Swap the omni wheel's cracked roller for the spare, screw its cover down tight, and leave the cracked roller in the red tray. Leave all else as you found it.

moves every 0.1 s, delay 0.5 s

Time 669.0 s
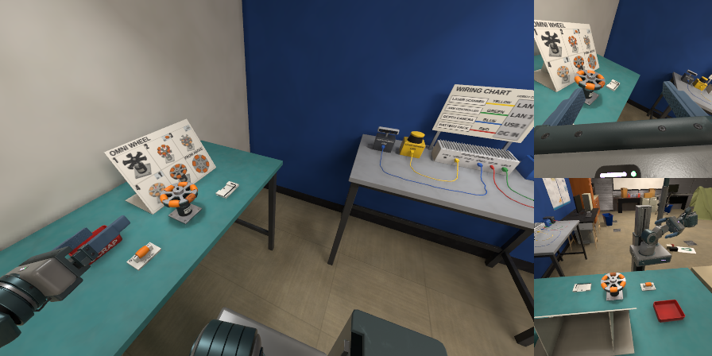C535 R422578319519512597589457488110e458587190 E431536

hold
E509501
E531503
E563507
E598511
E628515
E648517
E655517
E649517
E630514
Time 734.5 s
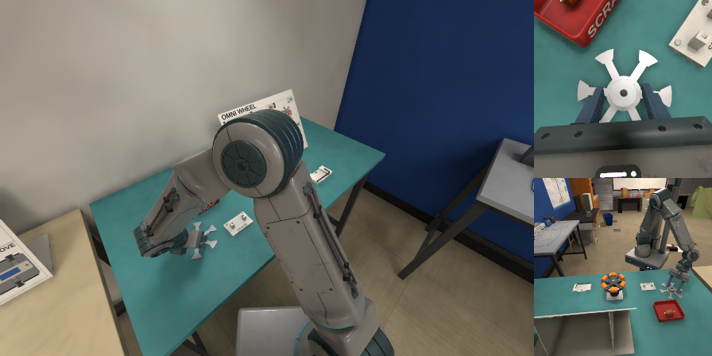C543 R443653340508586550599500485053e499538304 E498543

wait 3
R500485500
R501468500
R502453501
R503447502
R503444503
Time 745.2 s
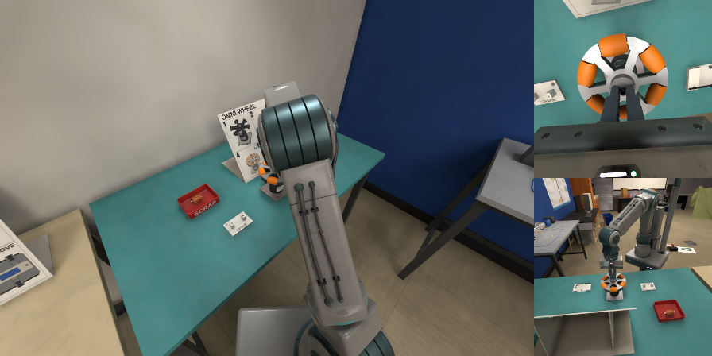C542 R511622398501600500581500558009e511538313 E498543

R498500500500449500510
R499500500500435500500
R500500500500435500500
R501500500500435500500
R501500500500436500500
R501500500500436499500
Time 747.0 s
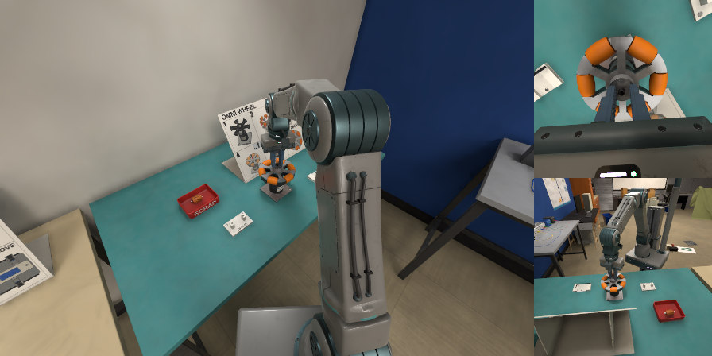C542 R510622398500600500413500451019e529536316 E498543

R500500500500435499500
R500500500500435499500
R501500500500435499500
R500500500500436499500
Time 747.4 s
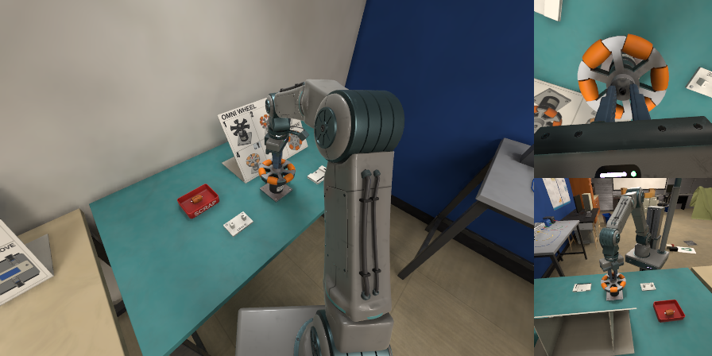C543 R510623398500600500484500401019e534536317 E498543

R500500500500444499481
R500500500500485500500
R499500500500531501500
R499500500500559501500
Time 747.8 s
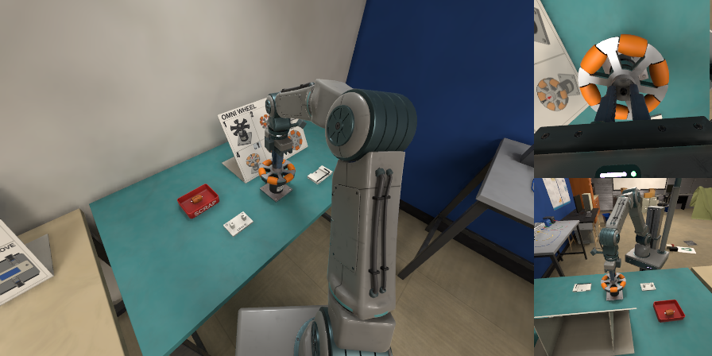C542 R510622398500600500567500426019e539537319 E498543

R499500500500565501500
R499500500500565501500
R499500500500564501500
R499500500500564501500
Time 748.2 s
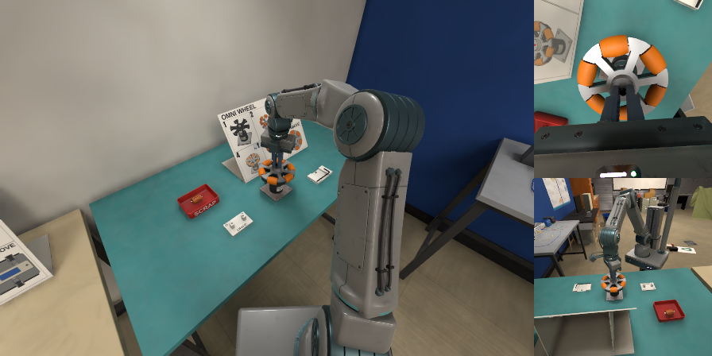C542 R510622398500600500584500446009e541538319 E498543

R499500500500565500500
R499500500500565500500
R499500500500565501500
R499500500500564501500
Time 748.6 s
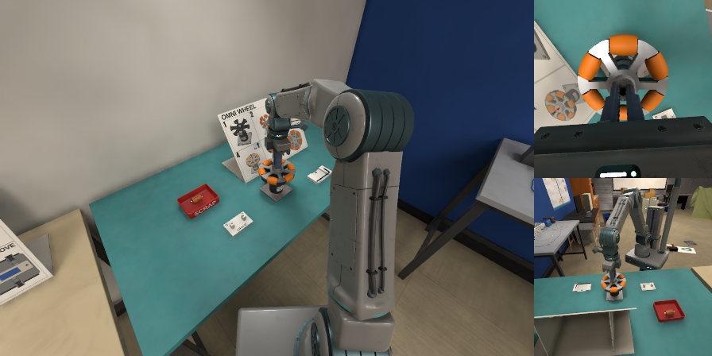C542 R510623398500600500510500400009e535537318 E498543

R499500500500564501500
R499500500500565501500
R499500500500565501500
R499501500500565501500
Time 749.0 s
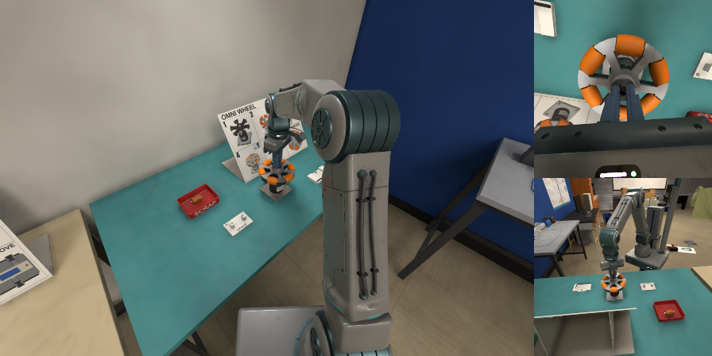C542 R510623398500600500428500431009e530536317 E498543

R499501500501564501500
R499501500501564501500
R499501500500565501500
R499501500500565501500
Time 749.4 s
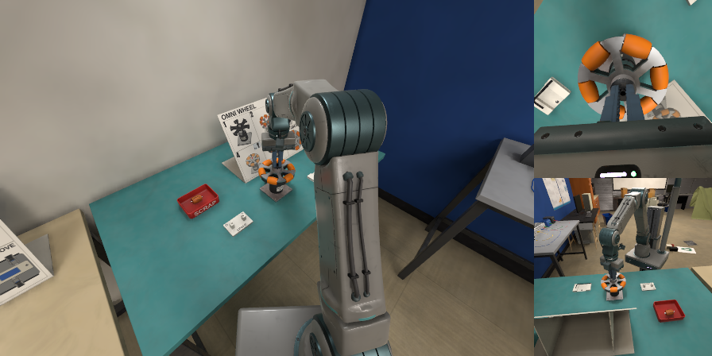C542 R511623398500600500401500513009e525536316 E498543

R498501500500565501500
R498501500500564501500
R498501500500564501500
R498501500500564501500
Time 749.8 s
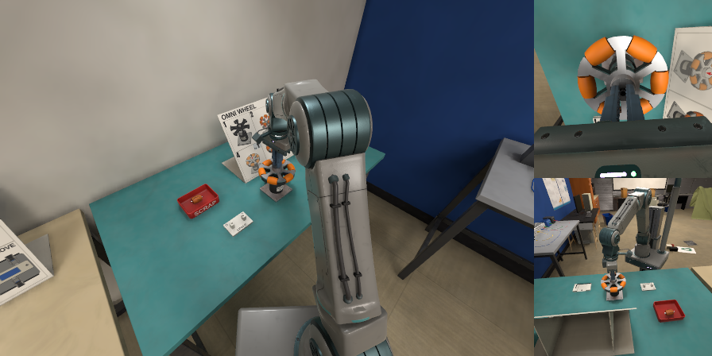C542 R511623398500600500449500586009e521536315 E498543

R498501500500561501500
R498501500500540501500
hold
R498501500500503500500
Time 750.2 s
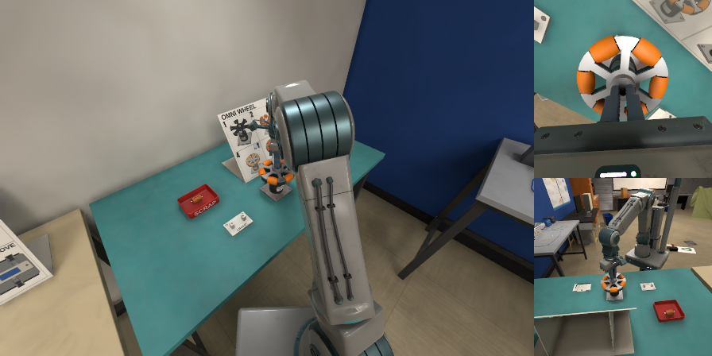C542 R511623398500600500535500594009e515537314 E498543

hold
hold
hold
R500500500500500500500
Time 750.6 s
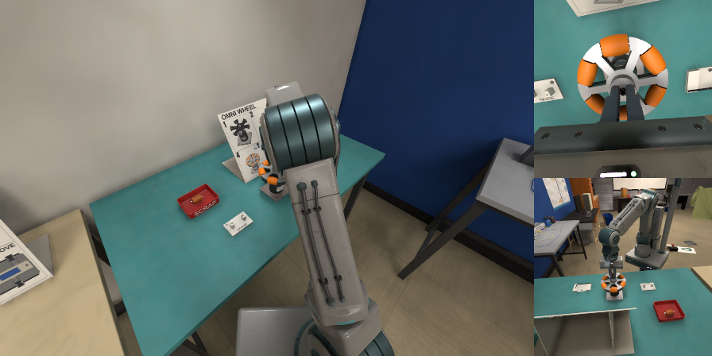C542 R511623398500600500581500559009e512538314 E498543

hold
hold
hold
R500500500500500500500
hold
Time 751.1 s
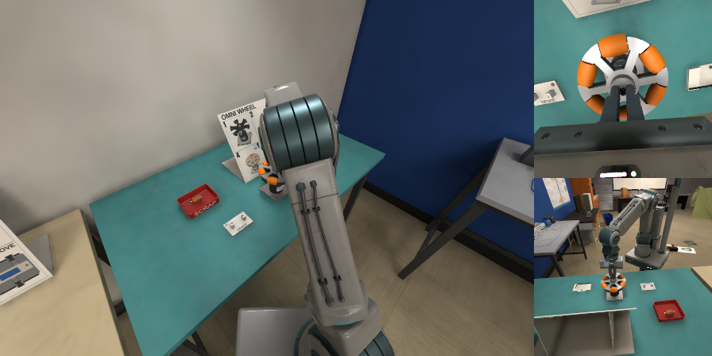C542 R511623398501600500581500558009e511538314 E498543

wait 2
R499500500500474501514
R498501500500450500510
R498501500500437500500
R500500500500436500500
R501499500500436500500
R501499500500436500500
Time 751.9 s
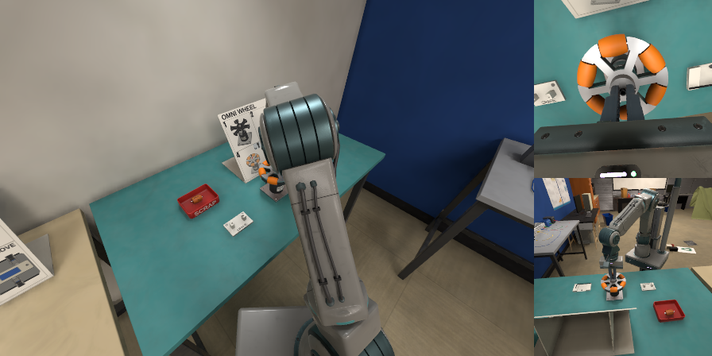C542 R511623398501600500581500559009e512538314 E498543

R500500500500435499500
R500500500500435499500
R500500500500435499500
R500500500500436500500
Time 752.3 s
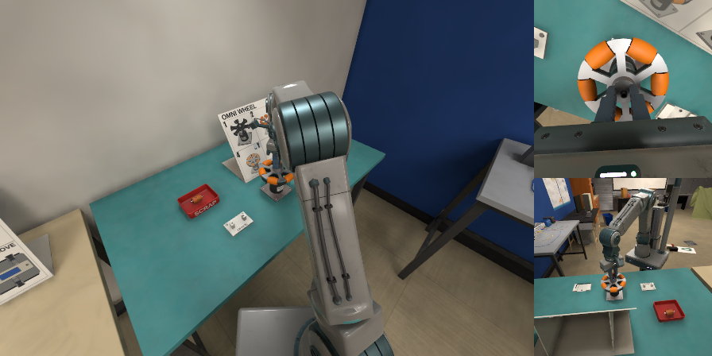C542 R510623398500600500507500600019e518537314 E498543

R501500500500436500500
R501500500500436500500
R500500500500435499500
R500500500500435499500
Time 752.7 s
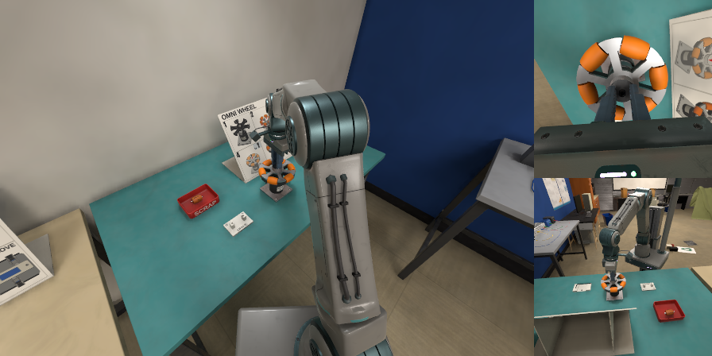C542 R510623398500600500427500568019e523536315 E498543

R500500500500435499500
R500500500500436499500
R500500500500436499500
R500500500500435500500
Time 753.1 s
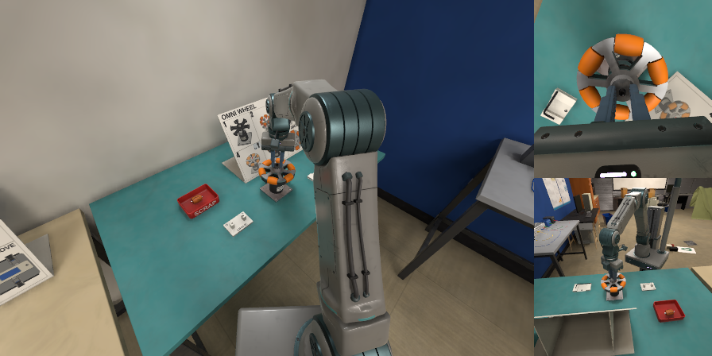C542 R510623398500600500401500485019e528536316 E498543

R500500500500435500500
R500500500500435499500
R500500499500436499500
R500500500500436499500
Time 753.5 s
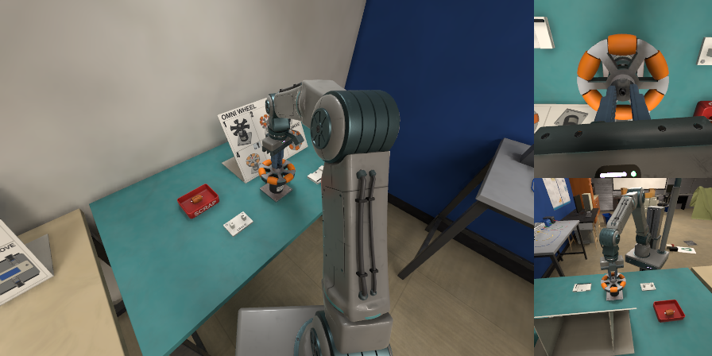C542 R510623398500600500450500413019e533536317 E498543

R501500500500436499500
R500500500500441499481
R500500500500480500500
R500500500500527501500
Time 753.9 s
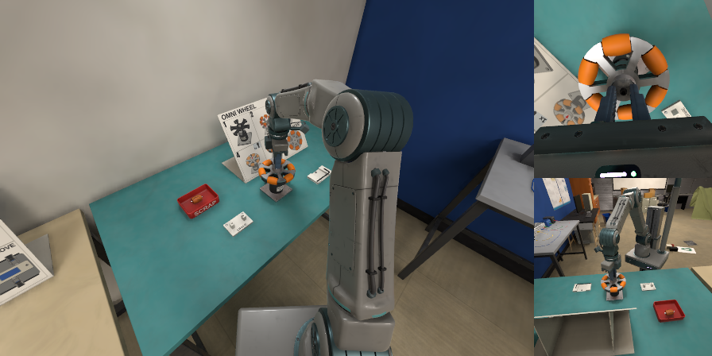C542 R510623398500600500537500407019e538537318 E498543

R500500500500557501500
R500500500500565501500
R500500500500565501500
R500500500500565500500
